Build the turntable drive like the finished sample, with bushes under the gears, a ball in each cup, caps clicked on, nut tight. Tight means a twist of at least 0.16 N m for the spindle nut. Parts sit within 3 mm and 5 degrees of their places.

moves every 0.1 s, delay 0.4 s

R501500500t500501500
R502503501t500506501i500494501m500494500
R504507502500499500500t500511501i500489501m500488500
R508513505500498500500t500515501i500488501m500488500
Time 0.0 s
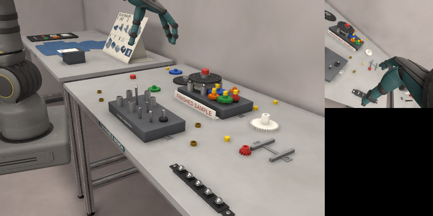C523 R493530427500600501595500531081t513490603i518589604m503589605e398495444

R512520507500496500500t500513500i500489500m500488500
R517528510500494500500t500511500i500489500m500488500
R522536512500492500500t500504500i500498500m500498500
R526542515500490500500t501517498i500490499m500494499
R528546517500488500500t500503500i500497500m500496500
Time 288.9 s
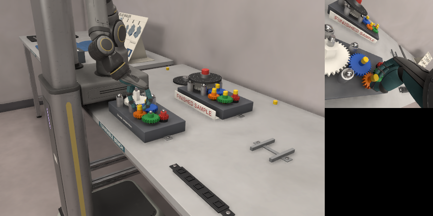C523 R480591472500600500600500494020t513524604i518557605m504556605e443482518

Rt500502500i500495500m500495500
Rt500499500i500501500m500495500
Rt500506498i500496499m500499499
Rt501518493i499490496m500497497
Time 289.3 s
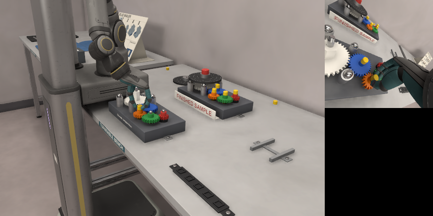C523 R480591473500600500600500494013t513527605i518553605m504550605e443482518

Rt502523491i499486495m500495497
Rt502521492
Ri499486495
hold
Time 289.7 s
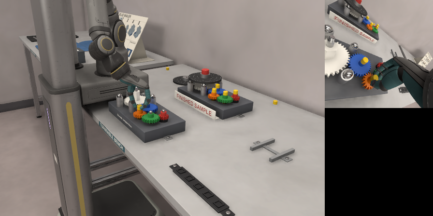C523 R480591473500600500600500494010t513528604i518552605m503548605e443482518

Rt503521492i499485494m501495497
Rt503521491
Rt503522491i499484494m501494497
hold
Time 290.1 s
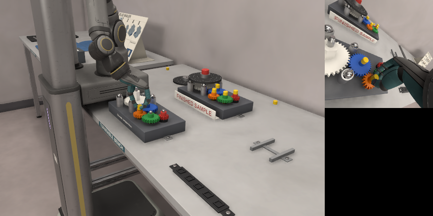C523 R480591473500600500600500494008t513529604i518552605m503547605e443482518

Rt503523490i498484493
Ri498483493
R501501501t504524489m500493497
R501502500
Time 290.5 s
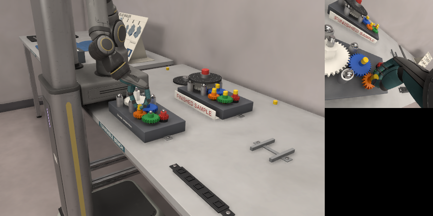C523 R480591473500600500600500494008t513529604i519552605m504547605e443482518

hold
R502503500t503526488i499481492
R502503500m501494497
R502504501
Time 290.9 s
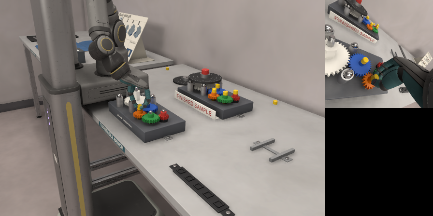C523 R480591473500600500600500494007t513530604i518552605m503547604e443482518

R502505500t504526487
hold
R502505500
R502505500
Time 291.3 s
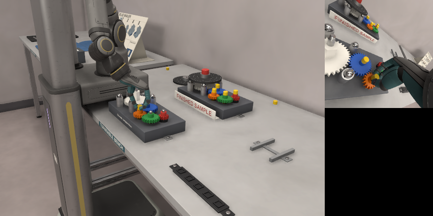C523 R480592472501600500600499494006t512530604i520550605m504546604e442483518

R502506500
R502507500
hold
hold
hold
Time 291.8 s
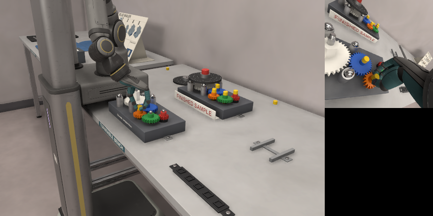C523 R480592472501600500600499494005t512530603i520550605m504546604e442483517

hold
R502505500
R502504500
R502503500
R502501500
R501500501
R501499501
R501499501t504526488i496484493m500493497
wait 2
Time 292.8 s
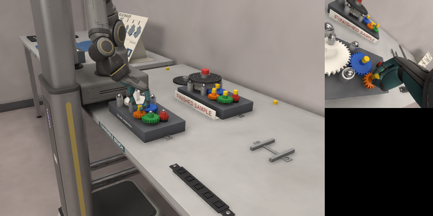C523 R480592472501600500600499494005t512530603i520550605m504546604e442483517

Ri499481492m501493496
hold
Rt503519492i501485494m501496497
R502499501t503518493i500486495m501497498
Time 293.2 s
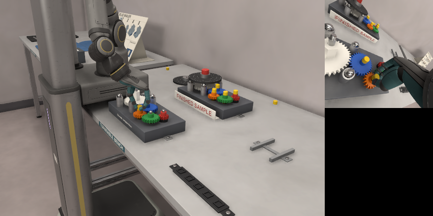C523 R480592473501600500600499494006t512530603i516552605m503546604e442483518

R502498500t502518493
Rt503521491i498485494m501495497
Rt503524489i498484493
Rt504526487i498482492m500493496
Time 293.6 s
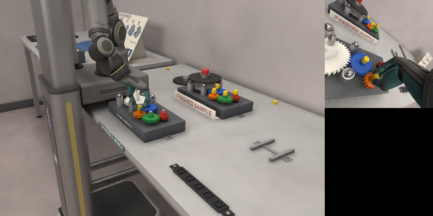C523 R480592473500600500600500494006t512530604i519551605m503546604e442483518

hold
Ri496484493
Ri495485493
R501500500
R501500500i498482492m501495497
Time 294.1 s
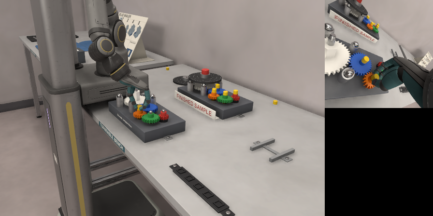C523 R480592472500600500600500494005t512530604i521550605m503546604e442483518

hold
hold
hold
hold
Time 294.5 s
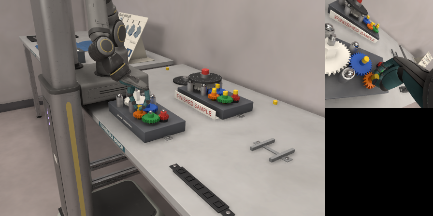C523 R480592472501600500600500494005t511531603i520551605m503545603e442483517

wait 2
Rt504524490i497483493
Rt502512496i498492497m501498499
Rt500500499i501500500m500501500
Rt500499500i500501500
Rt500499500i500501500m500502500
Rt500499500i500502500m500502500
Rt500498500i500503500m500504500
Rt501490500i500510500m500512501
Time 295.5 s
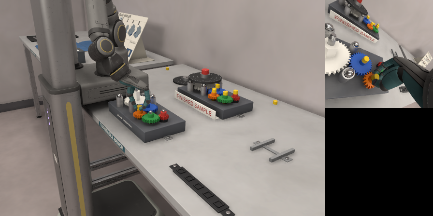C523 R480592472501600500600500494008t511528604i520552605m503547604e442483517

Rt501489500i498509500m500514501
Rt501492500i498505500m500510501
hold
Rt500499501i499499500
hold
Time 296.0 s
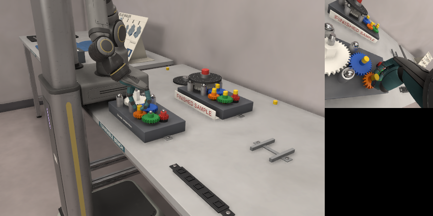C523 R480592472500600500600500494021t512523604i520559605m503554604e442483517

Rm501500500
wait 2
R501494501t500498500i500503500m500503501
R503489501
R506481502m500502500
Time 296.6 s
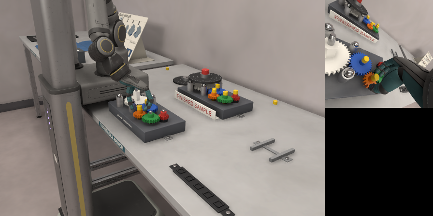C523 R480592472500600500600500494032t512517605i518561605m504561605e442483517

R512476502
R522474503
R534475504
R547479504
R557484505
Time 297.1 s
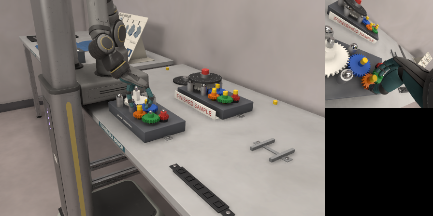C523 R481588473500600500600500494036t512515605i518564605m504564605e444481522

R562490506
R564493507
R564494508
R564494509500501500500
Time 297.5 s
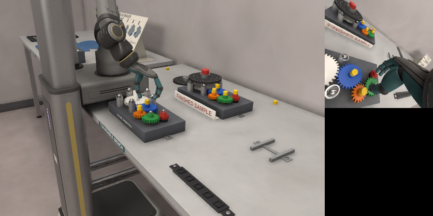C523 R491581474500600500600500494036t512515605i518564605m504564605e448479526

R564494510
R563495511
R562495513
R560497516
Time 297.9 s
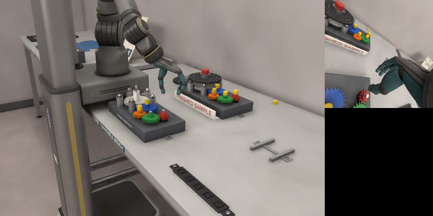C523 R511578476500600501600500494036t512515605i518564605m504564605e452480523

R559498521
R557500526
R557500531
R557500533
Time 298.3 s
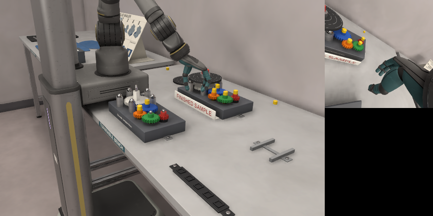C523 R530577479499600501600501493036t512515605i518564605m504564605e458483519

R558501533
R558502532
R557502532
R555502532
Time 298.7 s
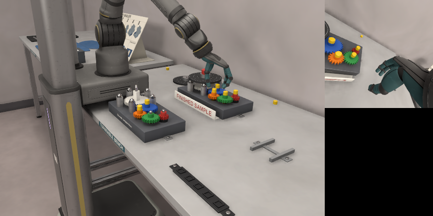C523 R548577487499600501600501493036t512515605i518564605m504564605e468485518

R554501533500501499500
R553502533
R553505534
R553509535
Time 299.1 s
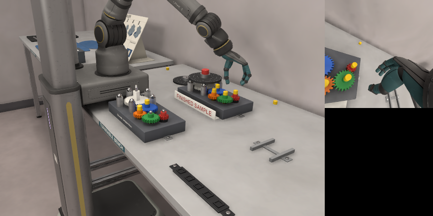C523 R566577498499600501600501493036t512515605i518564605m504564605e480490521

R552514535
R550519534
R547524532
R546529531
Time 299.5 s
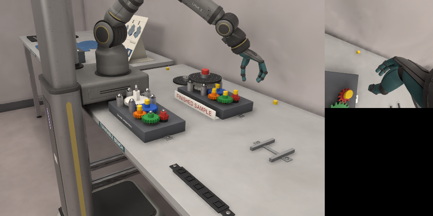C523 R583578508500600501600500492036t512515605i518564605m504564605e492497527

R543535529
R540540527
R532542522
R524542517
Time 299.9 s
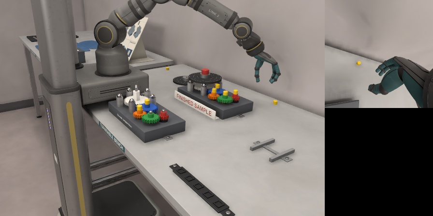C523 R599584519500600501600501492036t512515605i518564605m504564605e503509533

R516538511
R510533507
R506524503
R503517501
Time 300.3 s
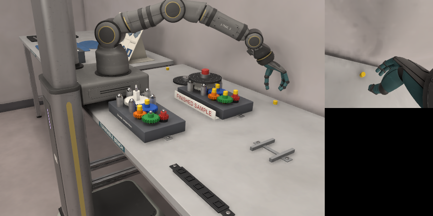C523 R611596527500600501600501492036t512515605i518564605m504564605e512527537

R501510500
hold
hold
hold
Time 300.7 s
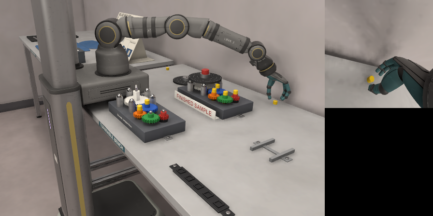C523 R614607530500600501600500492036t512515605i518564605m504564605e513539537

hold
hold
R499499500
hold
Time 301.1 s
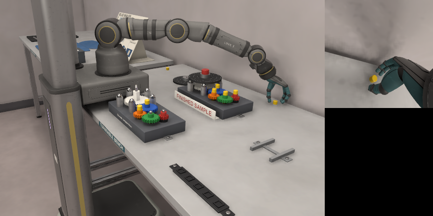C523 R615609530500600501600500492036t512515605i518564605m504564605e513540537

hold
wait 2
R500501500t501506500i500495500m500495500
R500502501
Rt500506500i500495500m500495500
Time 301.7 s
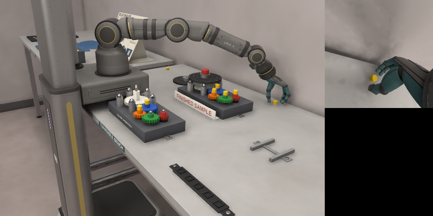C523 R614608530500600501600500492036t512515605i518564605m504564605e513539537

Rt500506500i500495500m500495500
R500501500t500505500i500495500m500495500
Rt500505500i500495500m500495500
Rt500505500i500495500m500495500
Rt500505500i500495500m500495500
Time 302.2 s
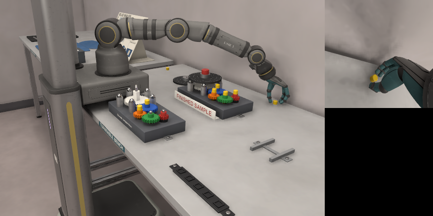C523 R614609530500600501600500492025t513521605i518559605m504559605e513539537

Rt500506500i500494500m500495500
Rt500500499i500499499m500495500
Rt500500499i500500499m500495500
Rm500497500
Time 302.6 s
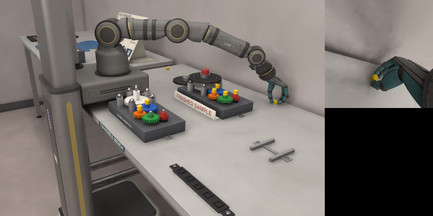C523 R614609530500600501600500492014t513526605i518554606m504552605e513540537

Rt501510498i499494499m500500499
Rt501514497i499491498m500499498
Rt501512497
Rt501512497i500490498m500497499
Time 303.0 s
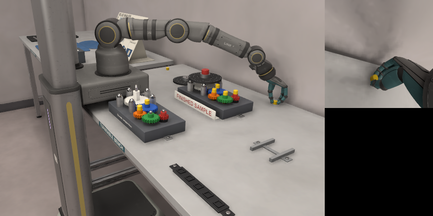C523 R614609530500600501600500492012t513526605i518553605m504547606e513540537

Ri500490497m500497499
hold
R500497500t502512496
R500493500t502513496
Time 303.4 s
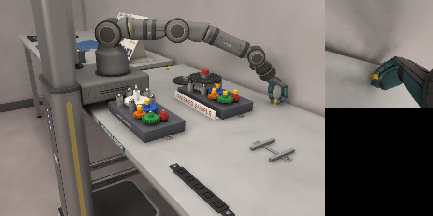C523 R614609530500600501600500492009t512529605i518553606m504548605e513540537

R500486500i499490497
R500477498t503513496
R498468496i498489496
R494460493
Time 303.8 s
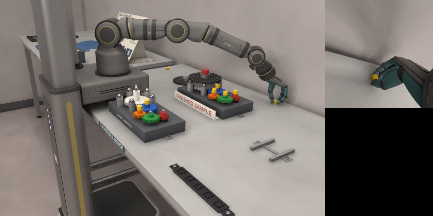C523 R614609530500600501600500492008t512529605i519552606m503547605e513539537

R486455488t503514495
R476453482
R466456477
R457461475t503515495i500487496
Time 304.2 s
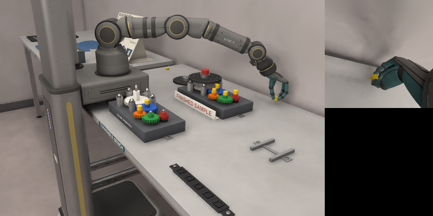C523 R614602529500600501600500492008t512529605i518552606m503547605e513532537

R451467472
R447473470t502515495
R446478468
R445482468
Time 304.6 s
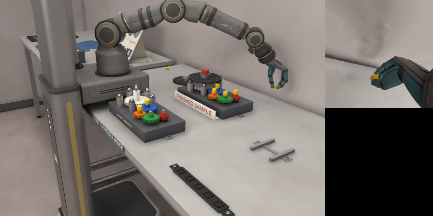C523 R607588523501600501600499492008t512529605i517553606m503547605e506513534

R446487468
R446491469
R446496468
R444499466
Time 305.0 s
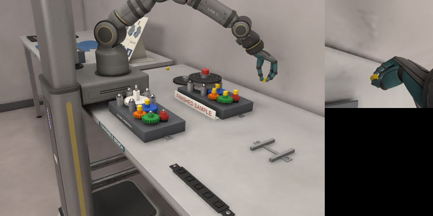C523 R591579514501600501600499492008t512529605i519552606m503547605e493498528

R443501465
R443501465t504515495i498487495
R444500466
R444499468
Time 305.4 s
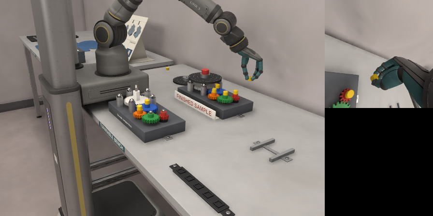C523 R574576504501600501600499492008t511529605i519552606m503547605e481490523

R444500468
R443500469t504515495m500499500
R442501471
R441500474
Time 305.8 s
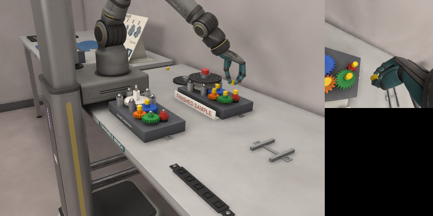C523 R556577492501600501600499492008t512529605i518552606m503547605e469486519

R440500478
R440500480
R439502482
R438505483
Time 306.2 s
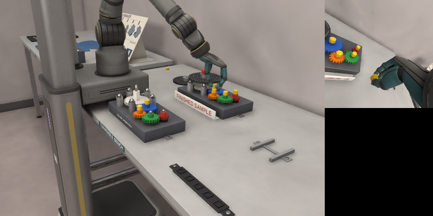C523 R538577482501600501600499492008t512529605i518552606m503547605e459483519

R437506483
R438506482
R442508482e484501497
R448513483
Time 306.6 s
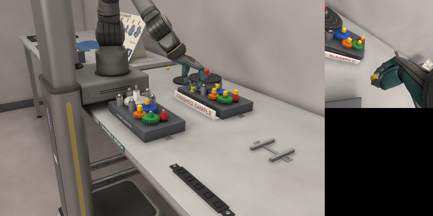C523 R519577476501600501600499492008t513529605i518552606m503547605e453481522

R458517485
R470521489
R483521492
R492518495
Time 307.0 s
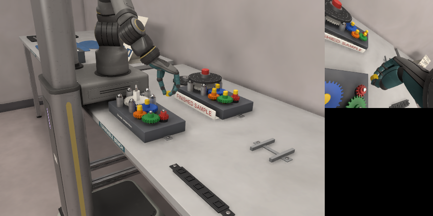C523 R499579470501600501600499492008t513529605i518552606m503547605e448481522

R499513498
hold
Ri499486495m500500501
hold
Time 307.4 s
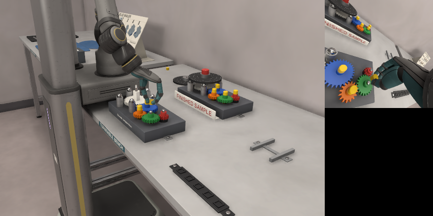C523 R489585466501600501600499492008t513529605i518552606m503547605e445483516

hold
hold
hold
hold
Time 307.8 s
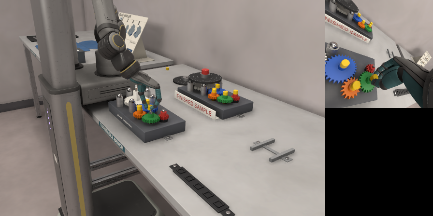C523 R489588465500600501600500492008t513529605i518552606m503547606e445484515

hold
hold
R502501500499500500500
R502502500
R503503499
R503503499
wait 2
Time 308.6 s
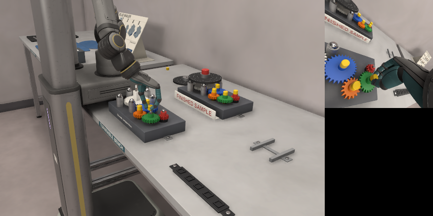C523 R489588465500600501600500492008t513529605i518552606m503547606e445484515

hold
hold
R501501500
R501502500
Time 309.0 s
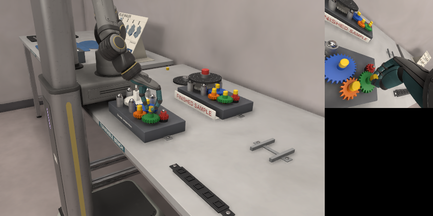C523 R490589465500600500600500492008t513529605i518552606m503547606e445484514

R501503501
R501503501
R501503501
R501504501
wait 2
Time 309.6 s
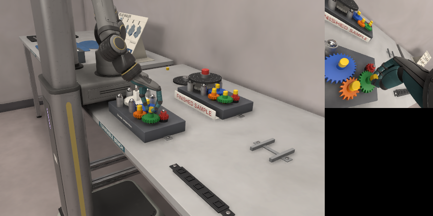C523 R490590465500600500600500492008t513529605i518552606m503547606e444485513

hold
hold
Rt503517494i499484494m500498499
R502501500t504526488i499478490m500495497
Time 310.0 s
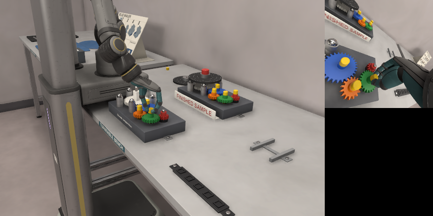C523 R490591465500600500600500492008t513529605i518552606m503547606e444485512

R501502500t505529486i498476489m501494497
R501503500t505530486
R501503500i501476489m500497499
R502504501
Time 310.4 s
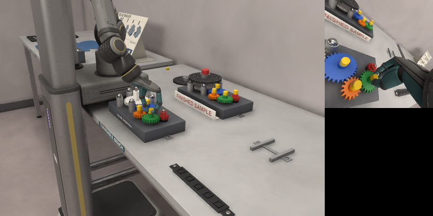C523 R490591465500600500600500492007t512529605i518552606m503547606e444485512

R501504501
R501505500
R501506500
R501506500t509529486i498476488
